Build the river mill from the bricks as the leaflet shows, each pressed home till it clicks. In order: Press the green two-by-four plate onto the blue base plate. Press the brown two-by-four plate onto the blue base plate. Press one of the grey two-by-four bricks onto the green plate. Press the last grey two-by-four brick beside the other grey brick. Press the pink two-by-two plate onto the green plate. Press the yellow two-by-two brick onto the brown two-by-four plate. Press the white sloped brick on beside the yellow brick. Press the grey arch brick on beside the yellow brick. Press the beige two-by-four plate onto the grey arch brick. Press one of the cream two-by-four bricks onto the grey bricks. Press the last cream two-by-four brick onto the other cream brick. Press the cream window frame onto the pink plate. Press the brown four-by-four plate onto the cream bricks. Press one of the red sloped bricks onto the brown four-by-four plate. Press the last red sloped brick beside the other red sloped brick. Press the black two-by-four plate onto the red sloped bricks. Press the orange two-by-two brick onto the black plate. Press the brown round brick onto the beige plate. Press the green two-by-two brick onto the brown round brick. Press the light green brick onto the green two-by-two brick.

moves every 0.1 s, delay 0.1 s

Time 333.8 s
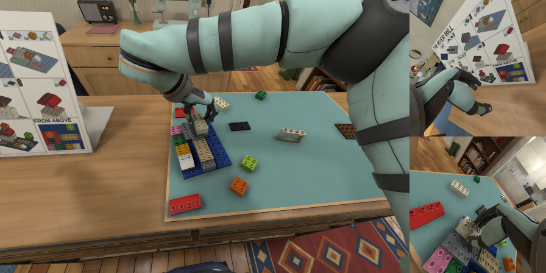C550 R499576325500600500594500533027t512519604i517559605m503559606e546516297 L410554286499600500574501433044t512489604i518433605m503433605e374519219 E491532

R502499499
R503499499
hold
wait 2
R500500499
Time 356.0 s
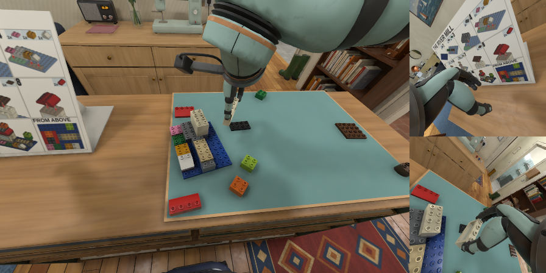C550 R518559321504600499536500593059t513505605i517577606m503577605e580503286 L410553286499600500574501433044t512489604i518433605m503433605e373519219 E491532

R480499498500484501500
R480499498500484501500
R481499498500484500500
R480499499499484500500
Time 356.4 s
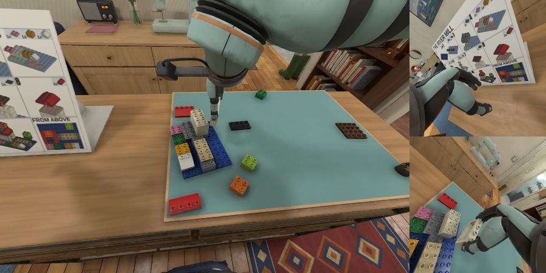C550 R507559320504600499509500600059t513505605i517577606m503577605e577505288 L410553286499600500574501433044t512489604i518433605m503433605e373519219 E491532

R479499499499483500500
R480499498500483501500
R480498499500484501500
R480500499500485500500
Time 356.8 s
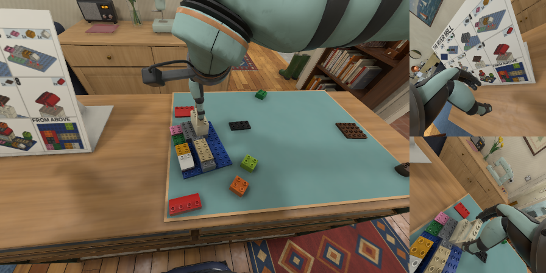C550 R498559320505600500484501599059t513505605i517577606m503577605e574507291 L410553286499600500574501433044t512489604i518433605m503433605e373519219 E491532

R483506499500489500500
R487513499500492501500
R494517500
R499520500
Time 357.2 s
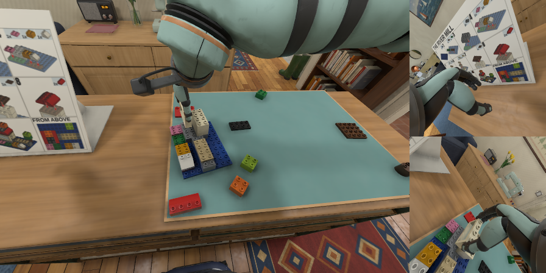C550 R490562320505600500467502594059t513505605i517577606m503577605e570510294 L410553286499600500574501433044t512489604i518433605m503433605e374519219 E491532

R501516499
R502511499
R501504499
R501501499
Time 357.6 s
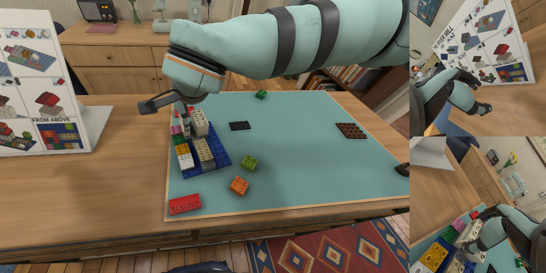C550 R489570320505600500466501594059t513505605i517577606m503577605e570513296 L410553286499600500574501433044t512489604i518433605m503433605e373519219 E491532

hold
hold
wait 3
R502498499
hold
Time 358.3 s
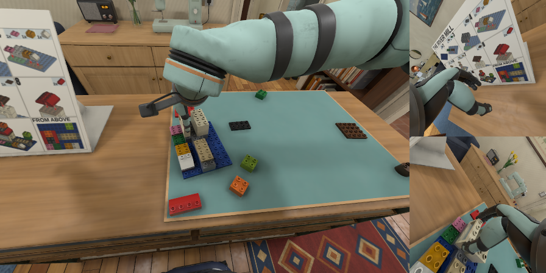C550 R489571320505600500466501594059t513505605i517577606m503577605e570514296 L410553286499600500574501433044t512489604i518433605m503433605e373519219 E491532

hold
hold
R501500499500499499500
R502501499
R502501500500500499500
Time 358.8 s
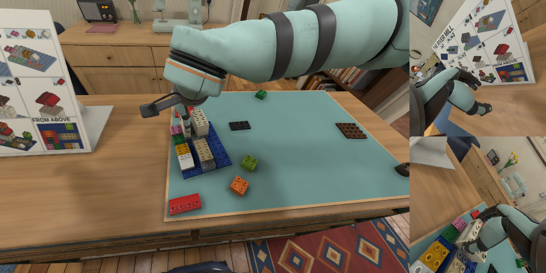C550 R490571320506600500465502594059t513505605i517577606m503577605e570514296 L410553286499600500574501433044t512489604i518433605m503433605e373519219 E491532

R502500500500500499500
hold
hold
R501500499
Rt499511499m501493499
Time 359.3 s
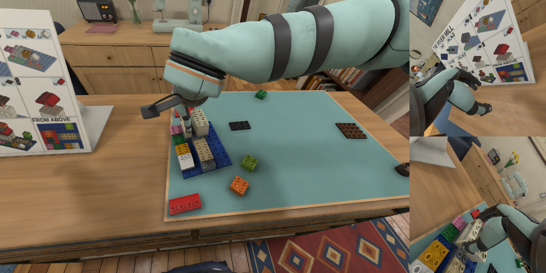C550 R490571320507600500465502594059t513505605i517577606m503577605e570514296 L410553286499600500574501433044t512489604i518433605m503433605e373519219 E491532

R501501500
R501501500
R501501499
hold
